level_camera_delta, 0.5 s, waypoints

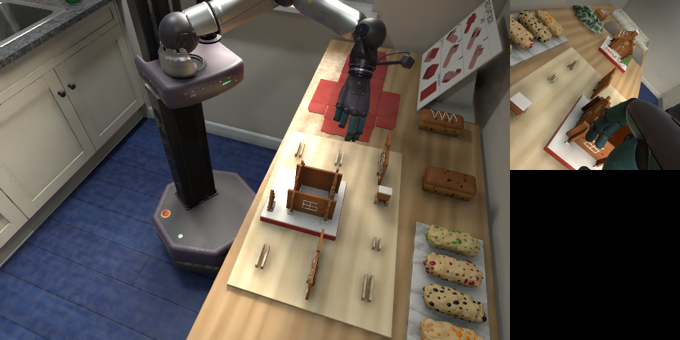R 243 582 657, -7 100 -4, -24 -5 -97, 29, tips 15 25 124, 24 68 125, 7 69 125, -10 40 66, -21 39 59. Base. Camera 1612, -1 74 67, 100 1 0

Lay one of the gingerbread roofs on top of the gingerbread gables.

R500613500500500500499t500500500i500501500m500500500r500500500l500500499 B500500500
